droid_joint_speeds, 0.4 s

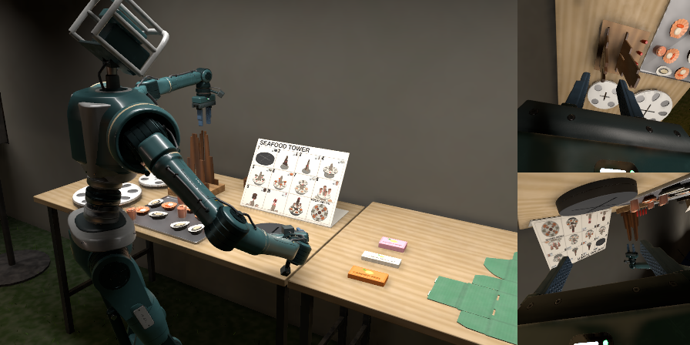R joints 30 52 -61 73 -19 53 -119, 472 -200 864, 30 94 -19, -95 30 0, 110. L joints 93 52 -83 34 83 -97 -79, 536 569 1068, 0 0 -100, -88 -48 0, 44. Torso joints 457. Base. Camera -264 -1389 1543, 46 83 -32, 88 -48 0

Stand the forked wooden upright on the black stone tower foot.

[0.00, 0.00, 0.00, 0.00, 0.00, 0.00, 0.00, 0.00, 0.00, 0.00, 0.00, -0.01, 0.00, 0.00, 0.00, 0.64, 0.000, 0.000, 0.000, 0.000]
